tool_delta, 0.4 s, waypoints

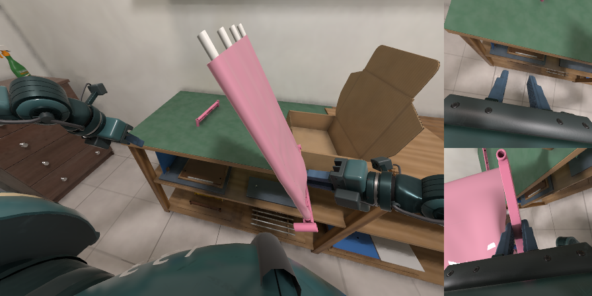R 206 309 232, -62 51 59, 54 83 -15, 15. L -267 283 343, 16 84 52, 96 -1 -27, 36. Base. Head 15 42. Camera 433, 0 67 74, 100 0 0

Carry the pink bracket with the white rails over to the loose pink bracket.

R500499500500500500485 L500500500 B514511500 E500500
